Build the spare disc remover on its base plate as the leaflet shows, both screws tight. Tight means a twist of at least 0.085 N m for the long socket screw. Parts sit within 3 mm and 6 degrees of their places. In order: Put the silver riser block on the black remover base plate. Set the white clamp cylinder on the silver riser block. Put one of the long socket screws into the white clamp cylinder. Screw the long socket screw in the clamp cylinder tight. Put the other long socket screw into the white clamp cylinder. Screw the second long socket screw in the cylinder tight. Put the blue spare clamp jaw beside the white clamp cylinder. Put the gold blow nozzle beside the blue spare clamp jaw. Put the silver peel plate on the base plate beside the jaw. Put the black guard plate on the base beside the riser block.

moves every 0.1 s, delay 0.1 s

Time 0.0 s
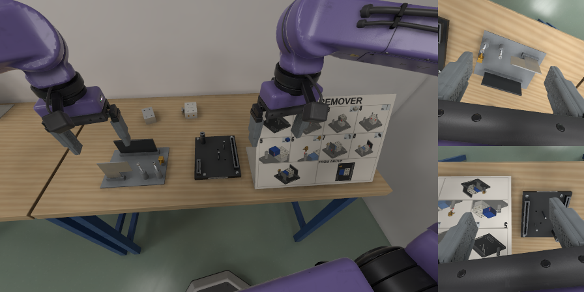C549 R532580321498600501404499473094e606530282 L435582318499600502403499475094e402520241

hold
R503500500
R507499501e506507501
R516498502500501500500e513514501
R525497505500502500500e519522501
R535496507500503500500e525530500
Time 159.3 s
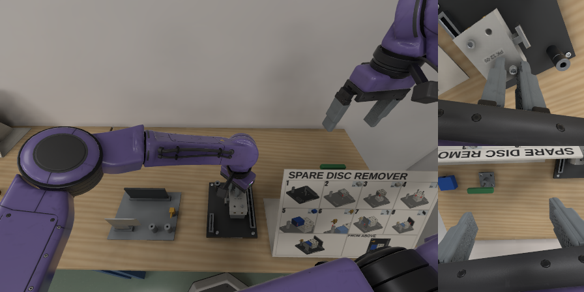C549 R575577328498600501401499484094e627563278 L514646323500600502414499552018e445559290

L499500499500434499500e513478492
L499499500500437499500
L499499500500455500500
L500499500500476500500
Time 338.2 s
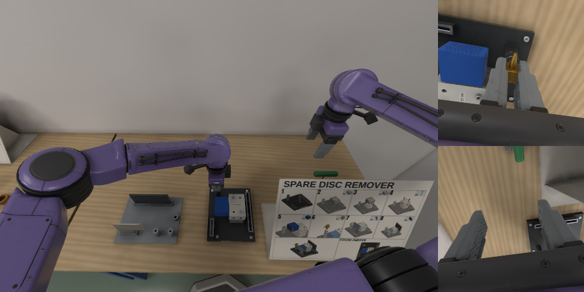C549 R579619347498600499501499400067e627568279 L499657333502600501501499600015e430575292

hold
L500502500
hold
L500502499
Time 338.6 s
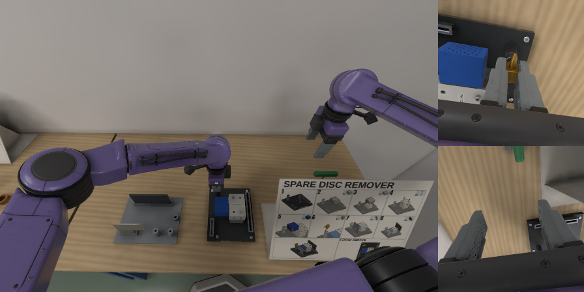C549 R579619347498600499501499400067e627568279 L499658333502600501501499600015e431576292

hold
L500502499
L499503499
L499504499499500500500
L500500500500500500500
L499500499
hold
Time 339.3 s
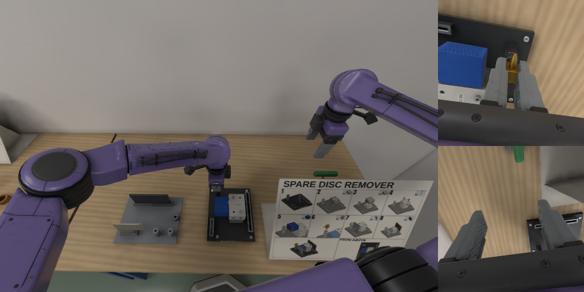C549 R579619347498600499501499400067e627568279 L499658333502600502501498600015e431576292

hold
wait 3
L499500499499500500500
hold
hold
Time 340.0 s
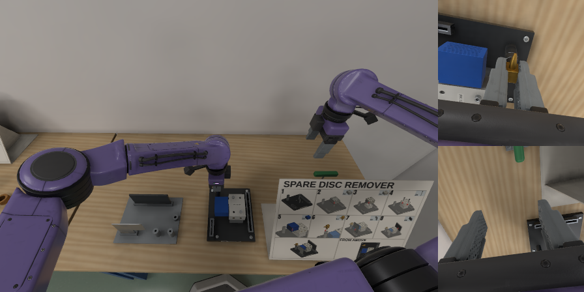C549 R579619347498600499501499400067e627568279 L499658333502600502501498600015e430576292

L499501499
L500502499
L500503499
hold
L500504499
L500505499
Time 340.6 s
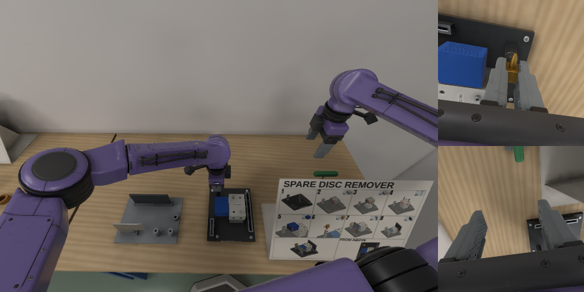C549 R579619347498600499501499400067e627568279 L499658334502600502501498600015e431576292

L499506499
hold
L499503499
hold
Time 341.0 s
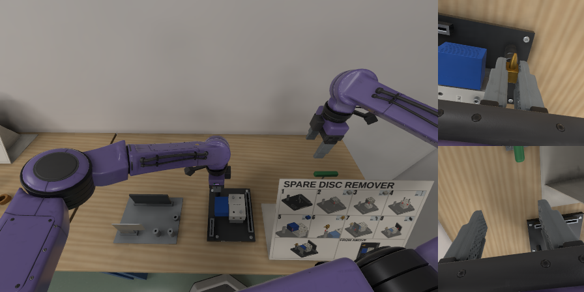C549 R579619347498600499501499400067e627568279 L499659334503600502501498600015e431576292

L499503499
hold
L500503499
L500503499
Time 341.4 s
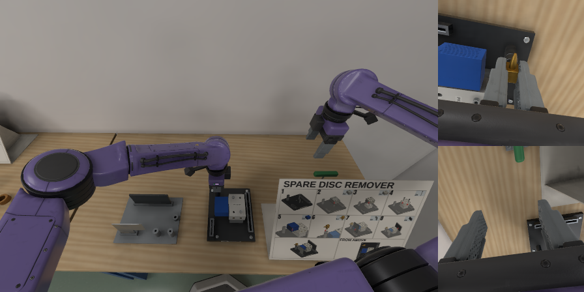C549 R579619347498600499501499400067e627568279 L499660334502600502501498600015e431576292

L500504500
hold
L499505500
hold
L499505500
L500500500
hold
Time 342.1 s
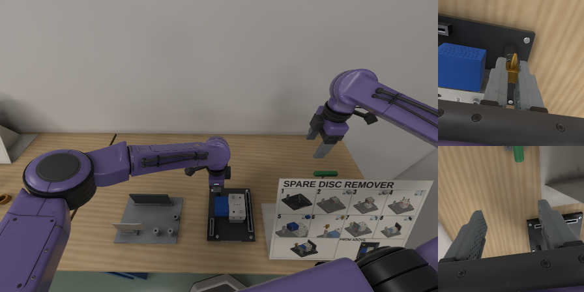C549 R579619348498600499501499400067e627568279 L499660334503600501501499600015e431577293

hold
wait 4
L499503500
L499505500
L499507500
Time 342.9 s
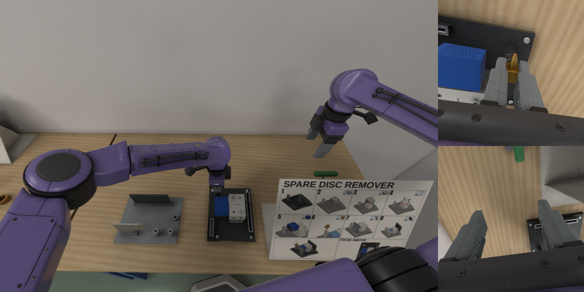C549 R579619347498600499501499400067e627568279 L499660334502600501501499600015e431577292

hold
L499508500
hold
hold
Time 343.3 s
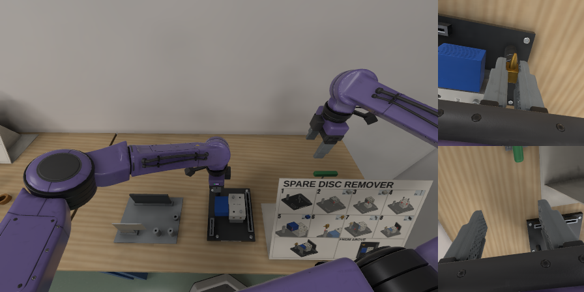C549 R579619348498600499501499400067e627568279 L499661334503600501501499600015e431577293

L499505500
L499506500
hold
L499507500
hold
L499508500
hold
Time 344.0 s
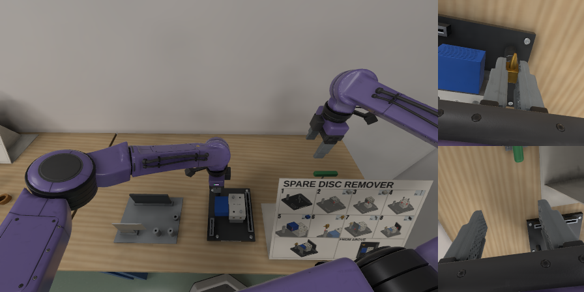C549 R579619348498600499501499400067e627568280 L499661334502600501501499600015e432577293

hold
L500504500
L499506500
hold
L500506499
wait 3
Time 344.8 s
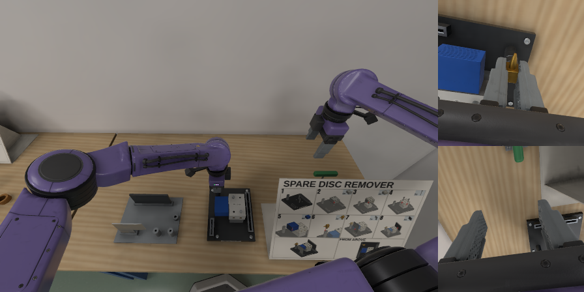C549 R579619348498600499501499400067e627568279 L499661334502600502501498600015e432577293

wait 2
L499505499
L499504499
L499503499
L499502500
L500501499
hold
L500500499
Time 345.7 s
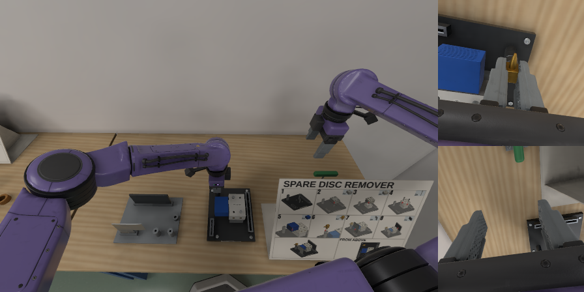C549 R579619347498600499501499400067e627568279 L499661334502600501501499600015e432577292

hold
hold
hold
hold
hold
L499499499
hold
L499498499
hold
hold
hold
hold
hold
L500499499
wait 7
L500500499500500500515
L500500499500500500513
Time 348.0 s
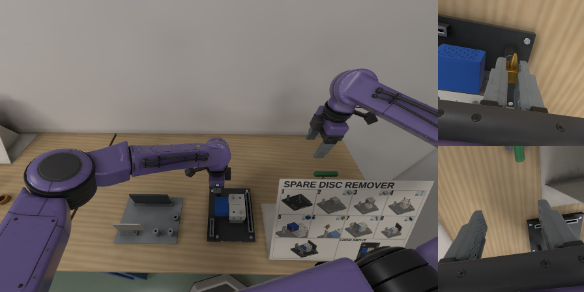C549 R579619347498600499501499400067e627568279 L499661333502600501501499600015e432576292

hold
hold
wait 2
L499495501
L499489500
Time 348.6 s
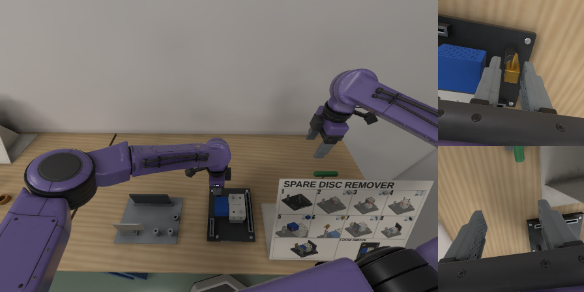C549 R579619347498600499501499400067e627568279 L499661333502600501501499600028e432576292

L499480501
L499475501
L499472502
L499472502e496486498
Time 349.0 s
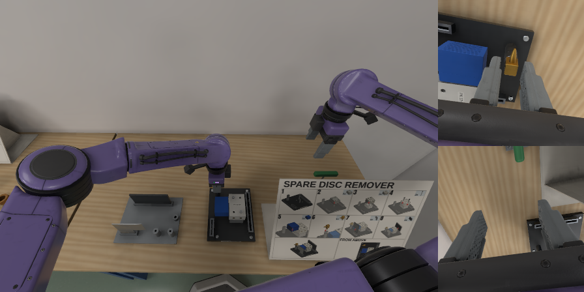C549 R579619347498600499501499400067e627568279 L499655334502600501501499600028e431572292

L500476501e498490499
L500482500
L500490500
hold
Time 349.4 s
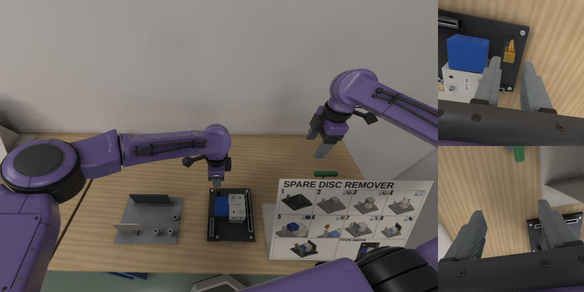C549 R579619347498600499501499400067e627568279 L499647334502600501501499600028e430569292

L500499500
hold
hold
L496500498
L491499496
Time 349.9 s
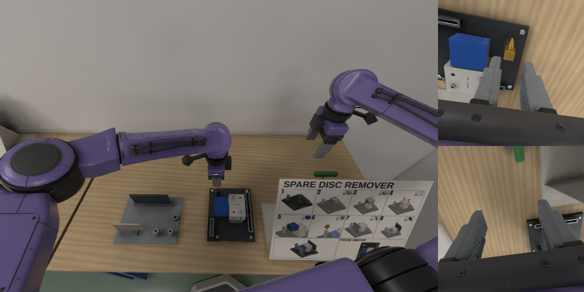C549 R579619347498600499501499400067e627568279 L499647334502600501501499600028e430568292

L483499493
L475499489
L466500485e466496491
L458499481499500500500
